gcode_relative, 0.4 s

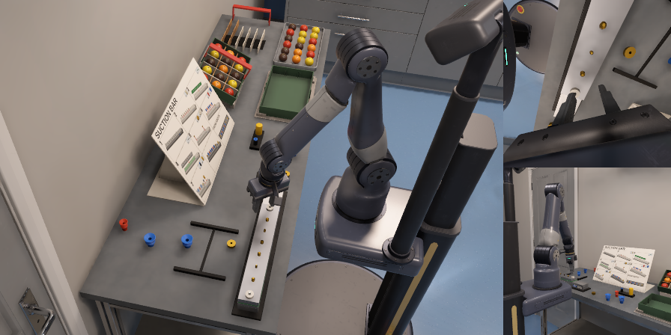R 335 96 100, 9 -8 -99, 75 66 2, 45. Base. Camera 204 1053 1213, 13 -70 -71, -97 -22 5

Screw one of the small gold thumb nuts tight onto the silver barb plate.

G91 G1 X48.2 Y64.2 Z-16.8 A3.4 B2.3 C-12.1 S44.8
